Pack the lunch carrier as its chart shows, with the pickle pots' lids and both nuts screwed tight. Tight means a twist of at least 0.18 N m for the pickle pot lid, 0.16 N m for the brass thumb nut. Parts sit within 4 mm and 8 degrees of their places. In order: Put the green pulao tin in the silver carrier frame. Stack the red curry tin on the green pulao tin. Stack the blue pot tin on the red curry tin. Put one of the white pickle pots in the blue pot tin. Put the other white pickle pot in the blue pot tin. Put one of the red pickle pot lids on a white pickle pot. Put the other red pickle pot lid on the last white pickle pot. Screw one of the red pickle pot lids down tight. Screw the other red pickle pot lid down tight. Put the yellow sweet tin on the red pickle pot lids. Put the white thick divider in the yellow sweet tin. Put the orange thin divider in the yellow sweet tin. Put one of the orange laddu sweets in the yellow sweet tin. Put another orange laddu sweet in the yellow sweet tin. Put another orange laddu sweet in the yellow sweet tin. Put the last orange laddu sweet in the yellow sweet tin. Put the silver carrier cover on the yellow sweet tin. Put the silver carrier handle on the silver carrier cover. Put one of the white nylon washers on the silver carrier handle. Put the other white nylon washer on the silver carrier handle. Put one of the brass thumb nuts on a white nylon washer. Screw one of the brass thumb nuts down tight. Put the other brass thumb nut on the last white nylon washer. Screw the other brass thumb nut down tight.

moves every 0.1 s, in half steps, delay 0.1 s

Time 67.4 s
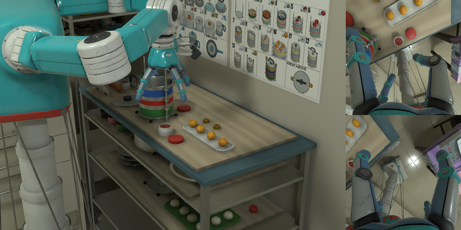C523 R492613563500600500422500437126t500417617i583500617m500583617r417500617e463570497 L491632640490599488577500437057t500535623i596500609m500465623r407500612e450579703

L498586502i501500499r498500498
L498588500
L498586500r498500498
L498578500r498500498
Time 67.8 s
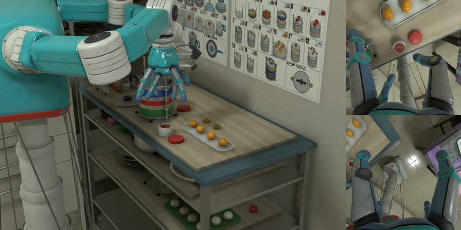C523 R492613563500600500422500437126t500417617i583500617m500583617r417500617e463570497 L491652641490599488577500437057t500535623i595500610m500465623r409500613e450590702

L498560500
L498540500
L498518500r496500497
hold
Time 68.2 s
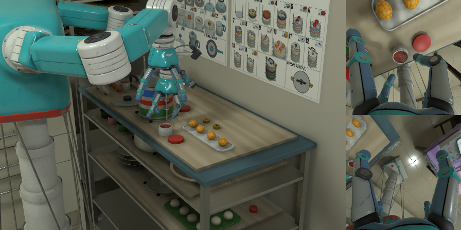C523 R492613563500600500422500437126t500417617i583500617m500583617r417500617e463570497 L491664640490599488577500437057t500535623i595500610m500465623r410500614e449595700

hold
Lr497500497
Lr497500497
Lr497500497
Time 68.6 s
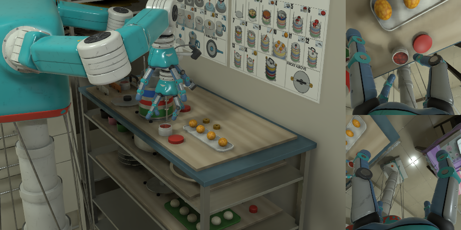C523 R492613563500600500422500437126t500417617i583500617m500583617r417500617e463570497 L491665641491599488578500437057t500535623i595500610m500465623r407500611e449595700

Lr498500498
hold
L498500500
L496514502502502500500r498500498
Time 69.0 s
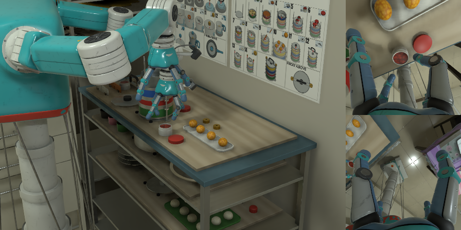C523 R492613563500600500422500437126t500417617i583500617m500583617r417500617e463570497 L491665641491599488578500437057t500535623i595500610m500465623r408500612e449595700

L494528501r498500498
L496534500r498500498
L496534500
L498530500
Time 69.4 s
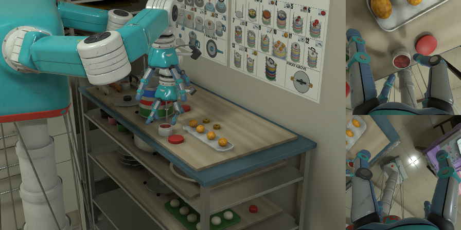C523 R492613563500600500422500437126t500417617i583500617m500583617r417500617e463570497 L490671641490599489577501436057t500535623i595500610m500465623r409500613e449600699

L498524500
L498512500
hold
hold
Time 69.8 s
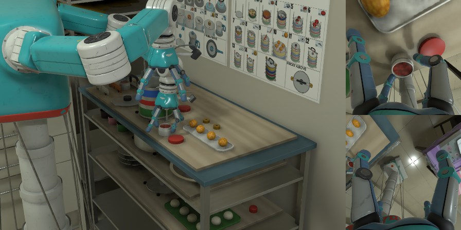C523 R492613563500600500422500437126t500417617i583500617m500583617r417500617e463570496 L490676641490599489577501436057t500535623i595500610m500465623r410500614e448602698

Lt500499500m500502500r494500495
Lt500490500m500510500
Lt500498500i501500499m500504499
Lm500501500
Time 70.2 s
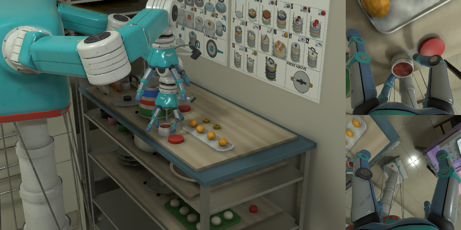C523 R492613563500600500422500437126t500417617i583500617m500583617r417500617e463570496 L490676641490599489577501436049t500531623i595500610m500469623r406500611e448602698

Lt500495500m500505500
Lt500495500m500504500
Lm500505500
Lt500499499
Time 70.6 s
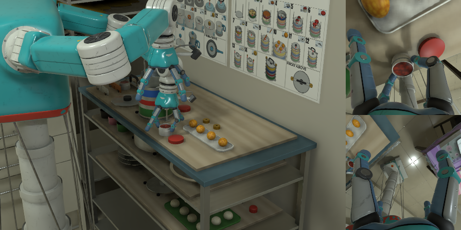C523 R492613563500600500422500437126t500417617i583500617m500583617r417500617e463570496 L490676641490599489577500436044t500528623i595500610m500471623r404500609e448602698

Lt500495498i501500499m500508497r501500501
Lt500494498i498500501m500509497r503500502
Li497500502m500510497r504500503
L498484500i497500502m500508498r504500503
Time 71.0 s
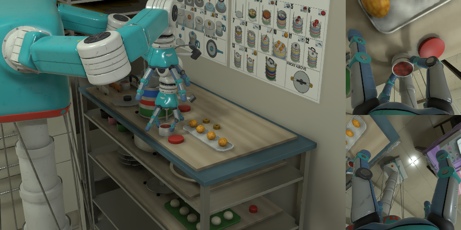C523 R492613563500600500422500437126t500417617i583500617m500583617r417500617e463570496 L490676641490599489577501436041t500527623i593500612m500473623r406500611e448602698

L498466500i499500501r505500504
L500456500t500493498m500508497r505500504
L498458500t500492498i501500499m500510497r505500504
L498470498t500491497i499500501m500512496r506500504
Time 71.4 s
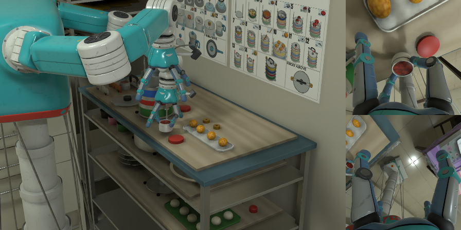C523 R492613563500600500422500437126t500417617i583500617m500583617r417500617e463570496 L490670641491599489577500436040t500527623i589500615m500474623r411500615e449597700

L498486498t500491497i497500502m500513495r505500503
R498496500 Lt500491497i496500503m500514495r505500503
Lr505500503
Li497500502r505500503
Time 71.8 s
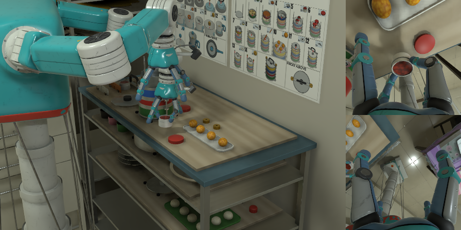C523 R492613563500600500422500437126t500417617i583500617m500583617r417500617e463570496 L490667641490599489577501436039t500526623i586500616m500474623r417500618e449597700

L500480500
L500456500
L498428500
L498406500
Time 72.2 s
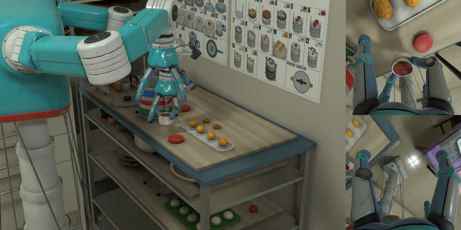C523 R492613563500600500422500437126t500417617i583500617m500583617r417500617e463570496 L490661641490599489577501436039t500526623i584500618m500474623r421500621e450592702

L498394500i499500501r501500500
L498390498
L498390500
L498392500i501500499r503500501
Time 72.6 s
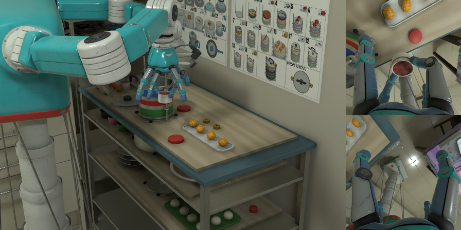C523 R492613563500600500422500437126t500417617i583500617m500583617r417500617e463570497 L490639641491599489577500436039t500526623i583500619m500474623r422500621e450579704

L498410502
L498428504
L498456522500504500500i499500501
L496478544500508500500t500490496i497500502
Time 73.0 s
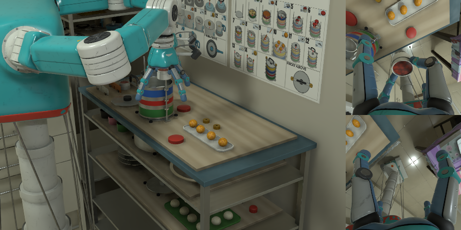C523 R492613562500600500422500437126t500417617i583500617m500583617r417500617e463570496 L490621642491599489577500436039t500526623i584500618m500474623r424500622e450571705

L494492568500514500500
L494494590500518500500i500500499
L493496602500520502500i501500499
L490498606500520502500t500491497i500500499
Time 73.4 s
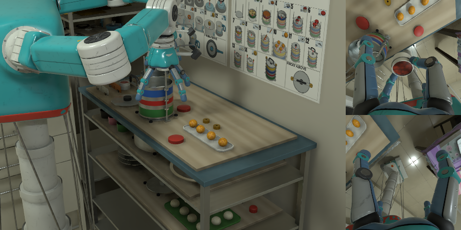C523 R492613563500600500422500437126t500417617i583500617m500583617r417500617e463570496 L489620659490599490569500428039t500526623i581500619m500474623r425500622e445571719

L492498606500520500500i496500502
L492496604500520500500
L492498590500518500500i495500503
L494500568500514500500
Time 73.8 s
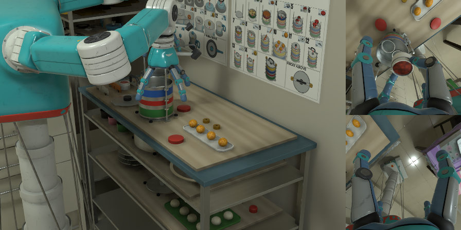C523 R492613563500600500422500437126t500417617i583500617m500583617r417500617e463570496 L488620682488599492557500418039t500526623i579500620m500474623r425500622e437572733

L496516542500508500500
L498536518500504500500
L497558506
L500574500
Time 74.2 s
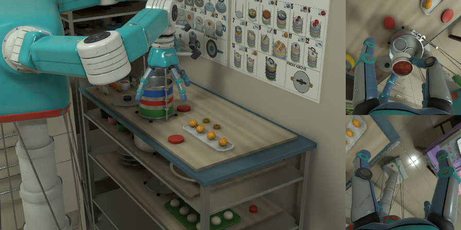C523 R492613563500600500422500437126t500417617i583500617m500583617r417500617e463570496 L488627690487599492552500415039t500526623i576500622m500474623r425500622e435576736

L498572498
L498554500
L498530500
hold
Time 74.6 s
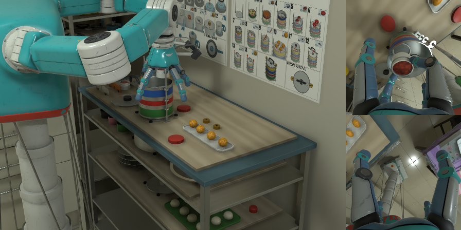C523 R492613563500600500422500437126t500417617i583500617m500583617r417500617e463570496 L488641690487599492552500415039t500526623i576500622m500474623r425500622e435583736

hold
L498496500
hold
hold
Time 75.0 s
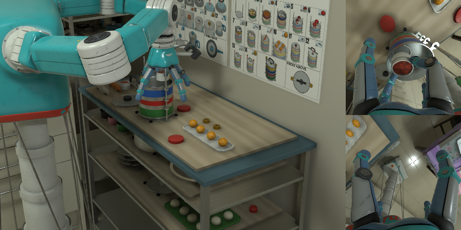C523 R492613563500600500422500437126t500417617i583500617m500583617r417500617e463570496 L488642690487599492552500415039t500526623i576500622m500474623r425500622e435583736

L496516496
L495534493
L494540495
L498534500
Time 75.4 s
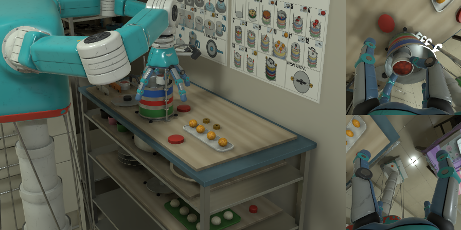C523 R492613563500600500422500437126t500417617i583500617m500583617r417500617e463570496 L487647689487599492552500415039t500526623i576500622m500474623r425500622e435586735

L498526500
L498516500
L498506500
hold
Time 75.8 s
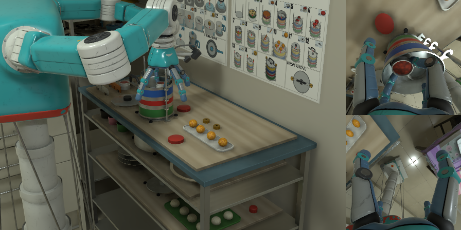C523 R492613563500600500422500437126t500417617i583500617m500583617r417500617e463570496 L487653689487599492552500415038t500526623i576500622m500474623r425500622e435589735

hold
Lt500493498m500510497
L498496498t500497499m500503499
Lt500501500m500499500
L498494500t500502500m500498500
L498494500t500504500m500497500
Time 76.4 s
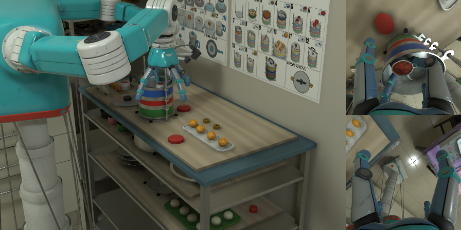C523 R492613563500600500422500437126t500417617i583500617m500583617r417500617e463570496 L487653689487599492552500415042t500528623i576500622m500473623r425500622e435589735

L498490500t500504500m500496500
L498472500t500507500i510500494m500493500r490500495
L498450500i512500493r488500494
L500426498m500495500r485500491
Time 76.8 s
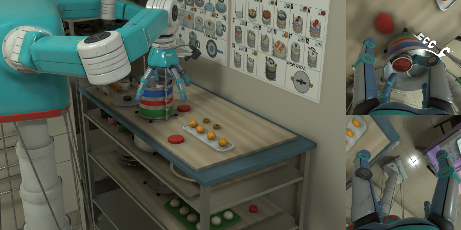C523 R492613563500600500422500437126t500417617i583500617m500583617r417500617e463570496 L487647689487599492552500415054t500534623i582500619m500467623r418500619e435586736

L500408500i511500492r489500492
L498402500i509500493r491500493
L496408500i508500494r493500495
L496428504502494500500i505500496
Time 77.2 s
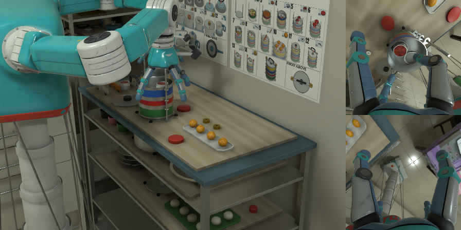C523 R492613563500600500422500437126t500417617i583500617m500583617r417500617e463570496 L487628689488599492552500415058t500536623i594500611m500465623r406500610e435576736

L491450513502486498500r498500498
L479474528505472494500i501500499
L472488544507456493500r498500498
L463494557505442488500r498500498
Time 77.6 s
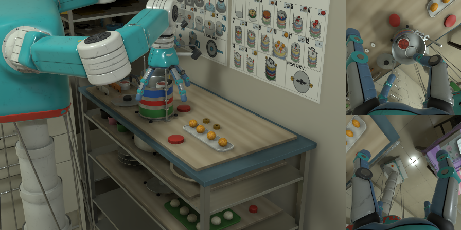C523 R492613563500600500422500437126t500417617i583500617m500583617r417500617e463570496 L484621695493600494569500428058t500536623i596500609m500465623r407500611e429572742

L456494566503432486500r498500498
L453494570503428486500r498500498
L453494570501426486500
L453494570498426484500r498500498
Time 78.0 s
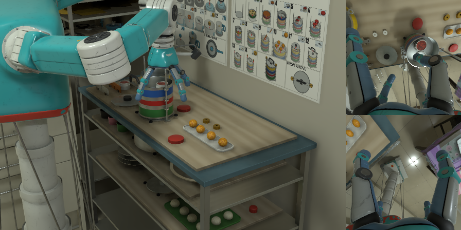C523 R492613563500600500422500437126t500417617i583500617m500583617r417500617e463570496 L475621710507600496596492473058t500536623i596500608m500465623r407500612e412569755

L453494570494428483500
L453496570491428485500
L453500570489428485500r498500498e401480525
L453516570487428487500r498500498e404482517
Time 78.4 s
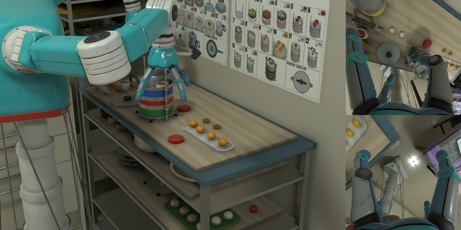C523 R492613563500600500422500437126t500417617i583500617m500583617r417500617e463570496 L465621726521598497594480529058t500536623i596500608m500465623r408500613e390566763

L453538572485426491500r498500498
L455558568484432495500
L462568561484442499500
L465572555486446501500
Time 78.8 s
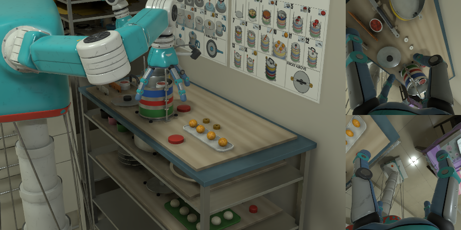C523 R492613563500600500422500437126t500417617i583500617m500583617r417500617e463570496 L456633741527596498566483573058t500536623i596500608m500465623r410500614e374566765

L465574555486446501500
L465576557486444501500
L465574555486446501500
L467570551486450501500
